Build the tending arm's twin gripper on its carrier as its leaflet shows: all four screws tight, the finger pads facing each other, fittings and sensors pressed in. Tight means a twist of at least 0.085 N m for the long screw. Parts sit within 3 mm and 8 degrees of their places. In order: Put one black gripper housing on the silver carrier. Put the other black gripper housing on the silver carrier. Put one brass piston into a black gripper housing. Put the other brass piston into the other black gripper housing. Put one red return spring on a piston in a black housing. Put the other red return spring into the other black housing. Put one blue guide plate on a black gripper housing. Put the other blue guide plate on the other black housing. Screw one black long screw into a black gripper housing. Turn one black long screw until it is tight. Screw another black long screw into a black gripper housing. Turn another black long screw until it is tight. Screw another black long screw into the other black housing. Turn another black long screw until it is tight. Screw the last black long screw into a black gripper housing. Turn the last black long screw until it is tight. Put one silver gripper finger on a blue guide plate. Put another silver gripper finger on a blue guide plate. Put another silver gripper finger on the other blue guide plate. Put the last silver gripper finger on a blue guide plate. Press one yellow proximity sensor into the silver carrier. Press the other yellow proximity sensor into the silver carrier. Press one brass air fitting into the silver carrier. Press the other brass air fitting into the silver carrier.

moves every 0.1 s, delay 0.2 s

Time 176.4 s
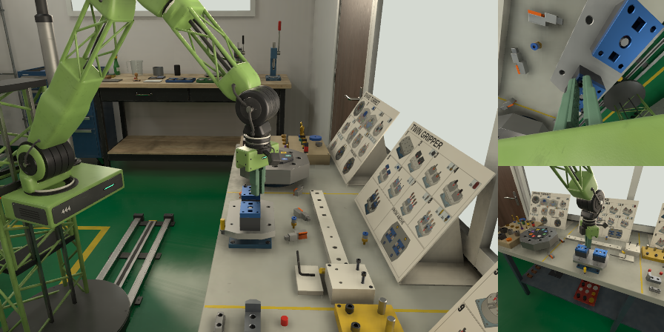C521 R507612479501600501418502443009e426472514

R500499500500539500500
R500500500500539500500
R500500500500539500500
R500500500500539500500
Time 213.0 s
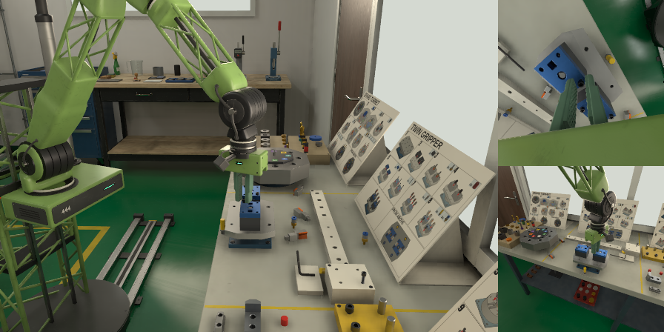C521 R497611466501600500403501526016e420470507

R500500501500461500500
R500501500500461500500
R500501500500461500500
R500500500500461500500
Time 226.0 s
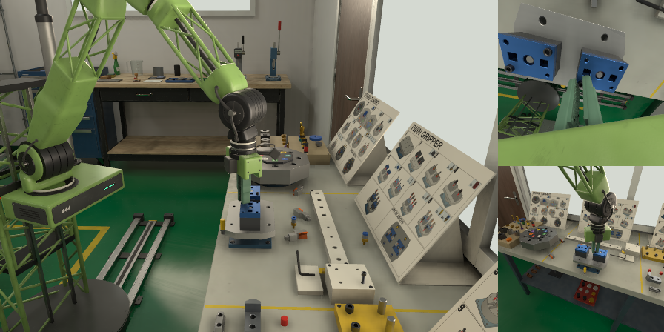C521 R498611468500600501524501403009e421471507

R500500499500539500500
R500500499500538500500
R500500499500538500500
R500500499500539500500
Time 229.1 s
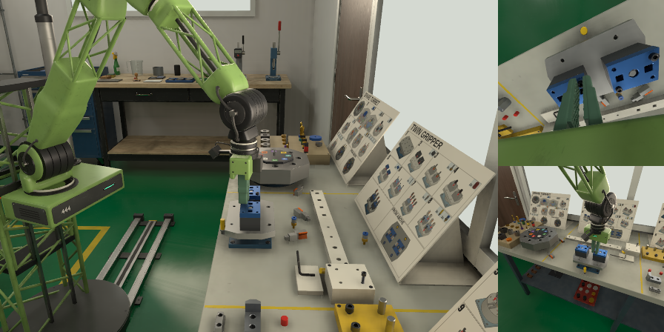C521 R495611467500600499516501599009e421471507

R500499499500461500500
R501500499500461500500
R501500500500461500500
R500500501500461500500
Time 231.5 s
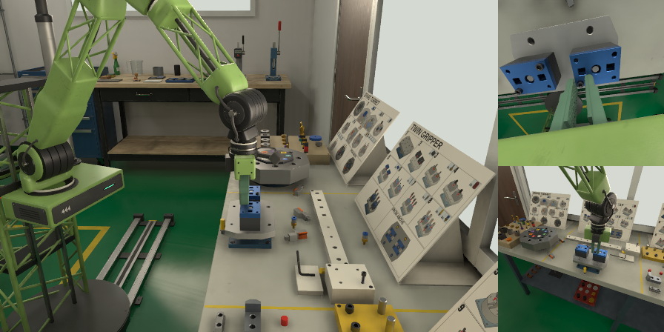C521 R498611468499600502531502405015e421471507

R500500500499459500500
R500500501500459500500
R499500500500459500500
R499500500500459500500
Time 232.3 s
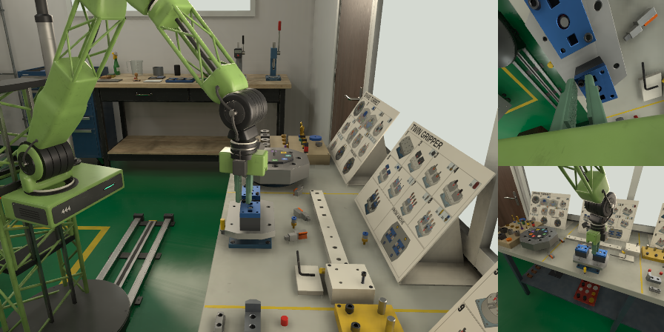C521 R496611469499600499600501493015e421471507

R500500499500460500500
R500500500500460500500
R500500500500466500500
R500500500500481500500
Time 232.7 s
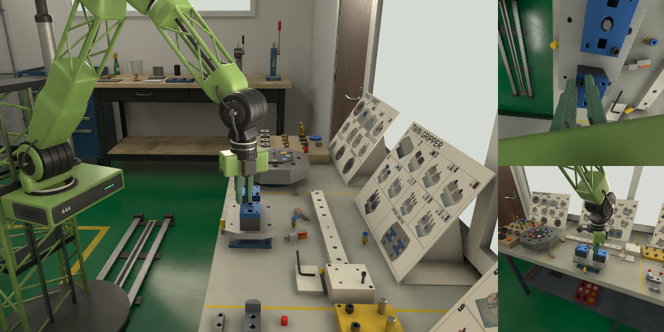C521 R495611468499600499581501559015e421471507

hold
hold
R500501501500517500485
R500502501500533500500
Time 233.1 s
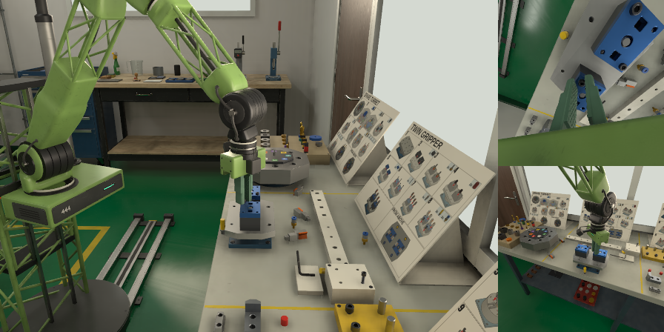C521 R495611468500600499570501572015e421471507

R500501501500539500500
R500501500500541500500
R500501500500541500500
R500500500500541500500
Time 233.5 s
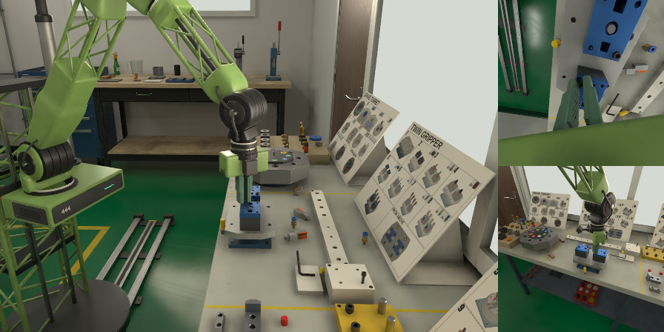C521 R496611469499600499595501531009e421471507

R500500500500541500500
R501500500500541500500
R501500500500541500500
R501500500500541500500
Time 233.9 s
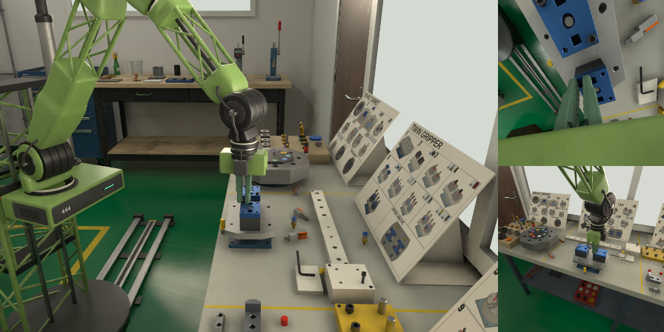C521 R497611469499600500595501469008e421471507

R501500500500541500500
R501500500500541500500
R500500500500541500500
R500500500500540500500
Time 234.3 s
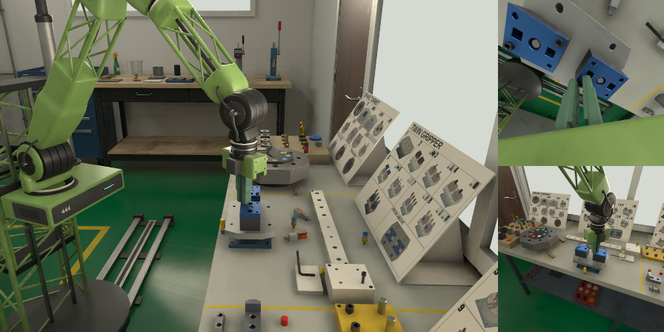C521 R498611469498600501559501419008e421471507

R500500500500540500500
R500500500500541500500
R500500500500541500500
R500500500500541500500
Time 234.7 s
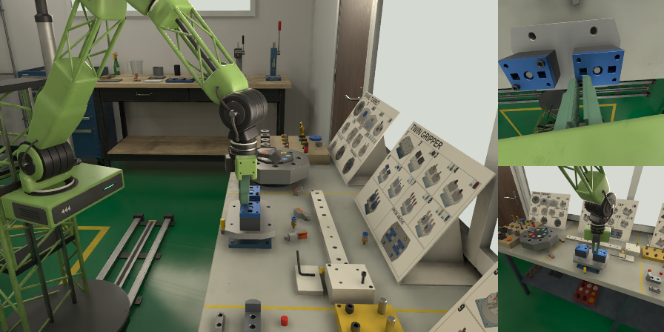C521 R498612468499600501500501400008e421471507

R500500500500541500500
R500500500500541500500
R500500500500541500500
R501500500500541500500
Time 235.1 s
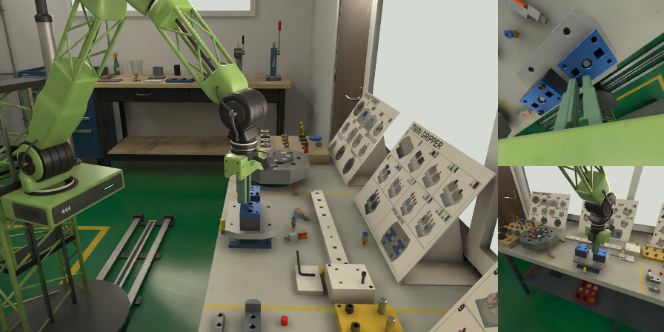C521 R498612467500600502435501424008e421471507

R501500500500540500500
R501500500500539500500
R501500500500539500500
R501500500500539500500
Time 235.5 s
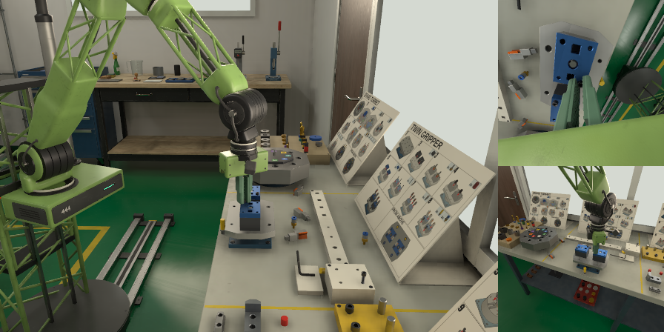C521 R498612466501600501405501468008e421471507

R501500500500539500500
R501500500500539500500
R501500500500538500500
R501500500500538500500
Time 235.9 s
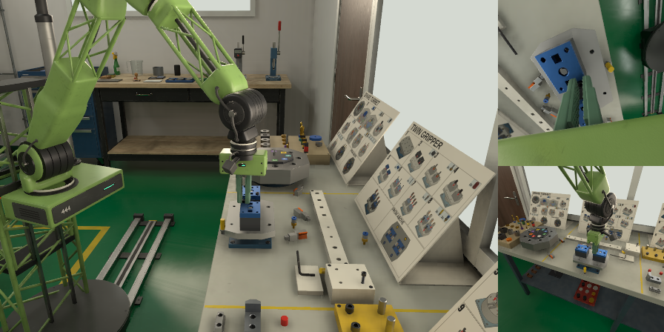C521 R497612466501600500406501535008e421471507

R501500500500539500500
R501500500500539500500
R501500500500539500500
R501500500500539500500
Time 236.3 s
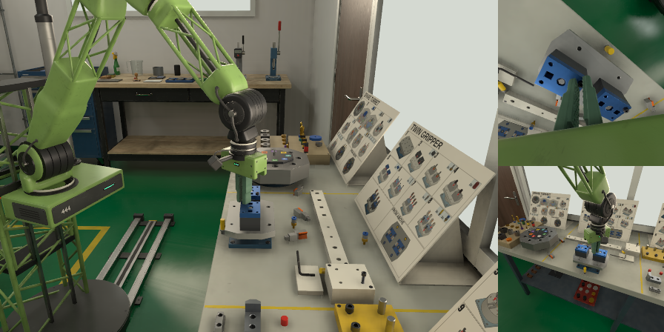C521 R496612466501600500436501577008e421471507

R501500500500539500500
R500499500500539500500
R500499500499534500500
R500499500500519500500
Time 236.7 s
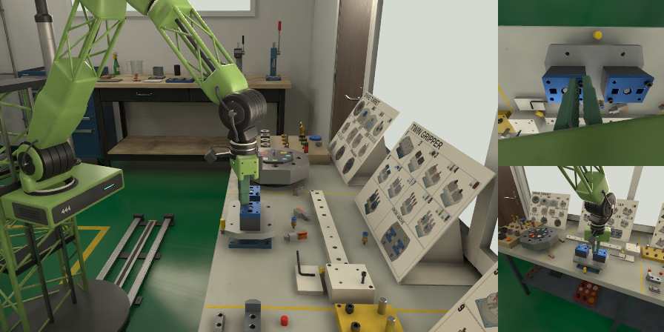C521 R495612467501600499490501600008e421471507

hold
hold
R500499500500483500515
R500498500500467500507
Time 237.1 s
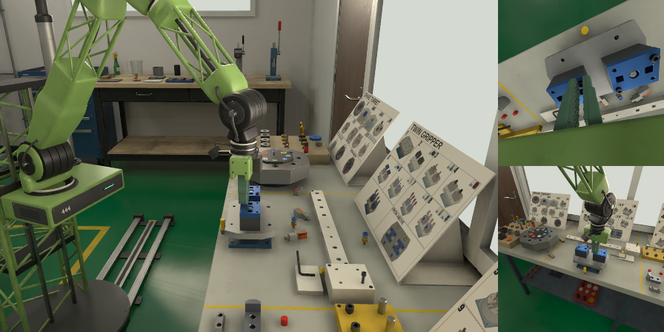C521 R495612467501600499515501599008e421471507

R500499500500461500500
R501500500500461500500
R501500500500461500500
R500500500500461500500
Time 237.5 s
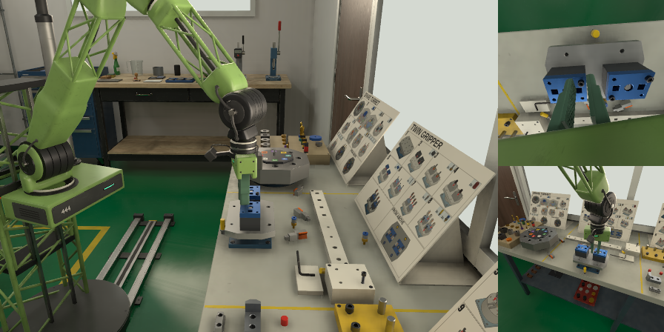C521 R496611466501600499468501595016e421471507

R500500500500461500500
R500501500500461500500
R500500500500461500500
R500500500500462500500
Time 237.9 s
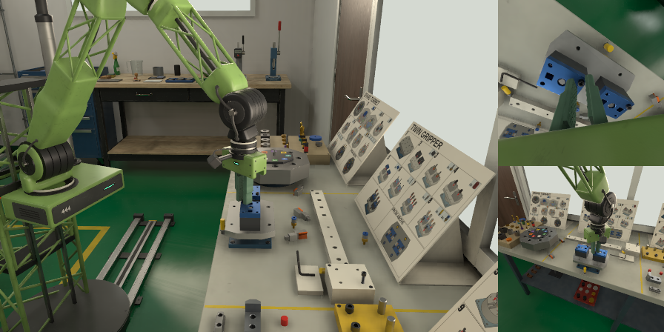C521 R497611466502600500416501554016e421471507

R500500500500461500500
R500500500500460500500
R500500500500460500500
R500500501500460500500
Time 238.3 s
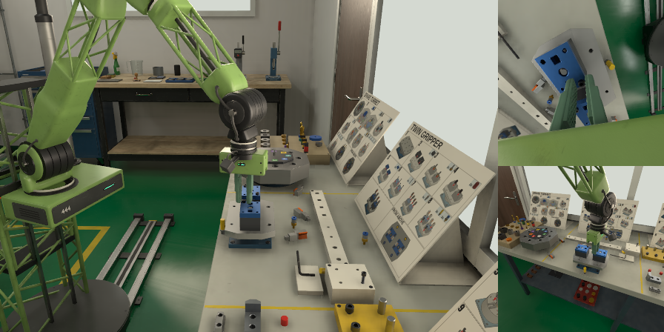C521 R497611466501600501400501504016e421471507

R500500500500461500500
R500500500500460500500
R500500500500459500500
R500500500500459500500
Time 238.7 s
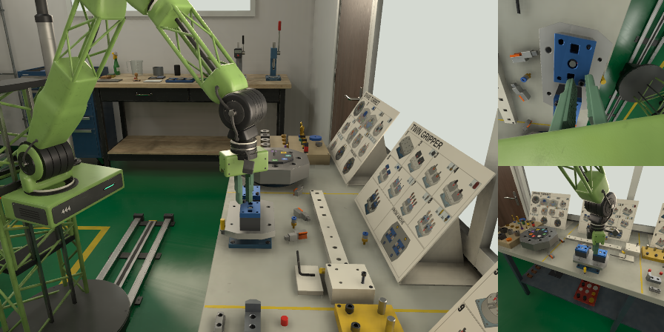C521 R498611467501600501420502440016e421471507

R500500500500459500500
R500500500500460500500
R500500500500460501500
R500500500500459501500
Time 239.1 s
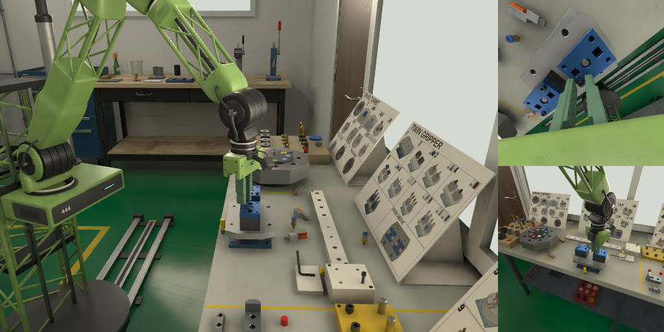C521 R499611468500600502464502407016e421471507

R500500500500459500500
R499499500500459500500
R499499500500459500500
R500500500500459500500
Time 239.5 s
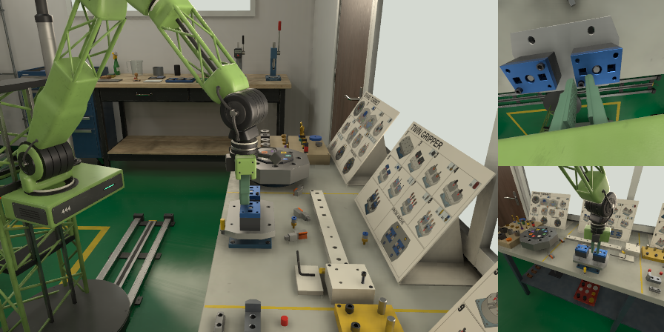C521 R498611468499600501525501403016e421471507

R500500500500459500500
R500501500500460500500
R500501500500460500500
R500500500500459500500
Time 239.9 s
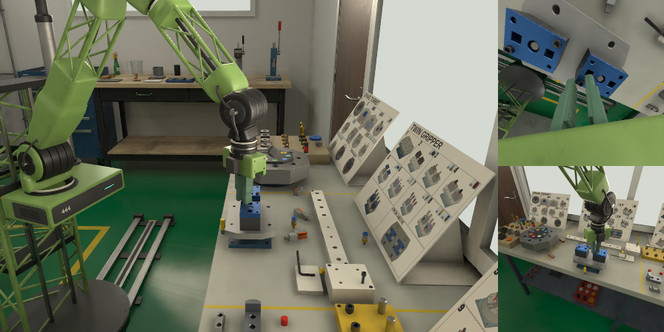C521 R497611469498600500577501437016e421471507

R500499500500459500500
R500500500500459500500
R500500500500459500500
R500500500500459500500
